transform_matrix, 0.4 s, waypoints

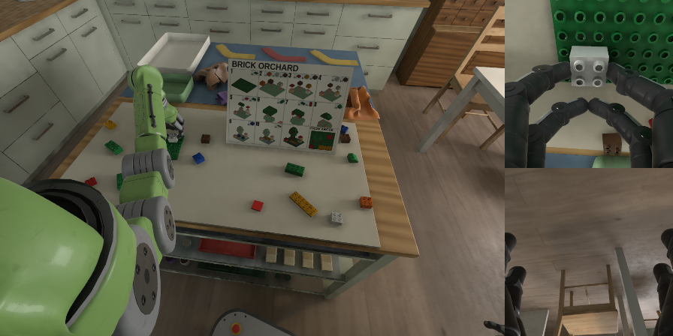R 306 -527 825, 3 -21 -98, 99 12 0, 126, tips 18 -74 147, 18 74 147, -18 74 147, -18 -74 147. L 600 569 906, 19 6 -98, -34 94 -1, 26, tips 18 21 148, 18 -22 148, -18 -8 144, -18 7 144. Base. Head 23 51. Camera 103 30 1516, 57 24 -78, 38 -92 0
right matrix: -0.120 0.992 0.028 0.306 0.971 0.123 -0.207 -0.527 -0.208 0.003 -0.978 0.825; gripper: 0.126; thumb: 0.018 -0.074 0.147; index: 0.018 0.074 0.147; middle: -0.018 0.074 0.147; ring: -0.018 -0.074 0.147
left matrix: -0.920 -0.341 0.193 0.600 -0.335 0.940 0.063 0.569 -0.203 -0.006 -0.979 0.906; gripper: 0.026; thumb: 0.018 0.021 0.148; index: 0.018 -0.022 0.148; middle: -0.018 -0.008 0.144; ring: -0.018 0.007 0.144
base: 0.000 0.000 0.000
head: 0.393 0.896

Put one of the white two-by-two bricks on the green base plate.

right matrix: -0.120 0.992 0.028 0.306 0.971 0.123 -0.206 -0.527 -0.208 0.003 -0.978 0.824
left matrix: -0.920 -0.341 0.194 0.601 -0.336 0.940 0.064 0.569 -0.204 -0.007 -0.979 0.902; gripper: 0.006; thumb: 0.018 0.010 0.144; index: 0.018 -0.004 0.142; middle: -0.018 -0.006 0.143; ring: -0.018 0.005 0.143
base: 0.001 0.000 0.000
